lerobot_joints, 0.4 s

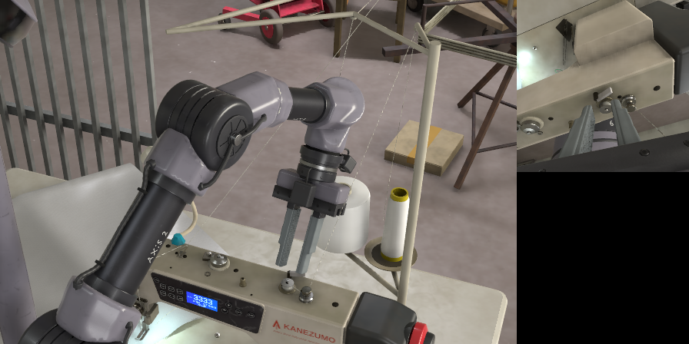R joints -28 42 75 -42 113 135, 417 179 261, -40 -31 -86, 61 -80 0, 26. Torso joints 126. Camera -38 -756 1182, 32 75 -58, 92 -39 0
{"j1.pos": -27.8, "j2.pos": 42.0, "j3.pos": 75.3, "j4.pos": -42.0, "j5.pos": 113.1, "j6.pos": 134.5, "grip.pos": 23, "t1.pos": 126.4}

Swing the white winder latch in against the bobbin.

{"j1.pos": -28.5, "j2.pos": 46.5, "j3.pos": 68.1, "j4.pos": -41.0, "j5.pos": 113.0, "j6.pos": 134.9, "grip.pos": 23, "t1.pos": 126.3}
